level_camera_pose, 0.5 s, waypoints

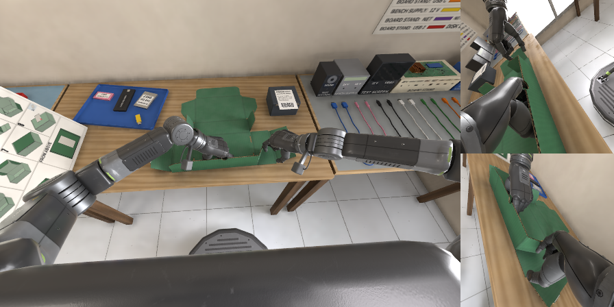R 152 573 346, -10 99 9, -72 -13 68, 28, tips 15 17 124, 15 75 125, 6 44 74, -10 40 66, -22 39 60. L -44 612 332, -1 100 2, -99 0 -12, 43, tips 15 -6 120, 15 -86 121, 6 -43 74, -10 -40 66, -21 -39 59. Base. Head -3 58. Camera 1405, 0 85 52, 100 0 0
R538643336490599509428487568028t500500500i500500500m500500500r500500500l500500500 L489653333499600502401500488043t500500500i500500500m500500500r500500500l500500500 B500500500 E500500

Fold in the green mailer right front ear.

R527642336494599513458486590028i500501500m500500501r501500500l500499500 L489657332498600500401498488045i501494501m500500501l501500500
